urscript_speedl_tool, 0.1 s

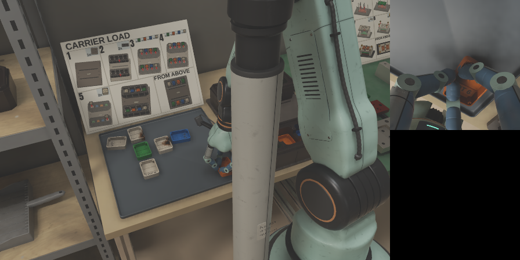R 52 718 647, -13 99 -6, 91 14 38, 8, tips 0 -8 145, 13 5 147, -12 4 147. Base. Camera 744, -2 67 75, 100 2 0

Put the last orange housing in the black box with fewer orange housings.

speedl(in_tool([0.003, -0.010, -0.067, 0.00, 0.00, 0.00]), a=5)
rq_move(221)
set_thumb([0.000, 0.000, 0.000])
set_index([0.000, 0.000, 0.000])
set_middle([0.000, 0.000, 0.000])
set_base([0.000, 0.000, 0.00])
